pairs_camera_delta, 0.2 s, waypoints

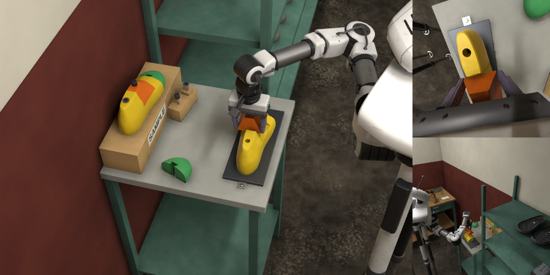R 128 -34 1750, 6 66 74, -95 -18 24, 72. Base. Camera 1402, -5 -67 -74

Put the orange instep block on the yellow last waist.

position x=+5 y=+9 z=-2 rotation rx=+0.2 ry=-0.2 rz=+0.2 grip=-13 | base forward=+0 left=+0 turn_left=+0.0
